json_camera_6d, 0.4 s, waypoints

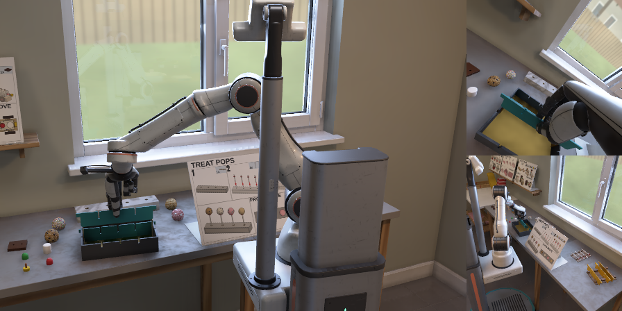R -393 184 1676, -3 93 36, -28 -36 89, 0, tips 22 56 176, 34 74 178, 9 75 178, -15 61 79, -31 60 72. Base. Camera 832, 2 -95 -30
{"arm": {"position": [-0.393, 0.184, 1.676], "rotation": [-0.960, 0.070, -0.270, -0.277, -0.357, 0.892], "gripper": 0.000, "thumb": [0.022, 0.056, 0.176], "index": [0.034, 0.074, 0.178], "middle": [0.009, 0.075, 0.178], "ring": [-0.015, 0.061, 0.079], "little": [-0.031, 0.060, 0.072]}, "base": [0.000, 0.000, 0.000]}

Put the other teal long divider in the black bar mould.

{"arm": {"position": [-0.392, 0.189, 1.678], "rotation": [-0.960, 0.066, -0.272, -0.277, -0.357, 0.892], "gripper": 0.000, "thumb": [0.024, 0.072, 0.170], "index": [0.032, 0.067, 0.175], "middle": [0.008, 0.067, 0.174], "ring": [-0.015, 0.062, 0.079], "little": [-0.031, 0.060, 0.072]}, "base": [0.000, 0.000, 0.000]}
